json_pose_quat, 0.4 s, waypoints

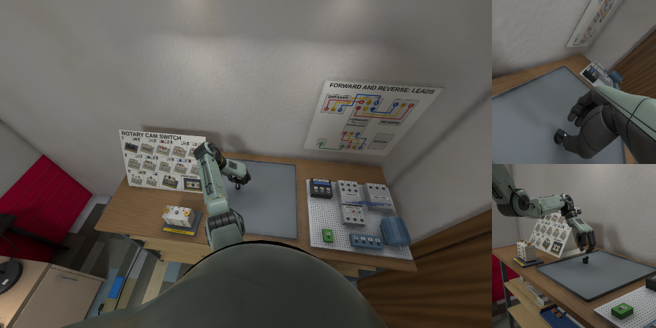R 634 170 64, 0 0 -100, 21 -98 0, 28, tips 19 33 148, 30 80 150, 8 80 150, -13 49 80. Base. Camera 103 16 906, 60 13 -79, 21 -98 0
{"arm": {"position": [0.634, 0.170, 0.064], "rotation": [0.002, 0.994, 0.106, 0.002], "gripper": 0.028, "thumb": [0.019, 0.033, 0.148], "index": [0.030, 0.080, 0.150], "middle": [0.008, 0.080, 0.150], "ring": [-0.013, 0.049, 0.080]}, "base": [0.000, 0.000, 0.000]}

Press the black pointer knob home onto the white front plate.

{"arm": {"position": [0.635, 0.171, 0.056], "gripper": 0.027, "thumb": [0.019, 0.034, 0.148], "index": [0.030, 0.078, 0.150], "middle": [0.008, 0.079, 0.150]}}
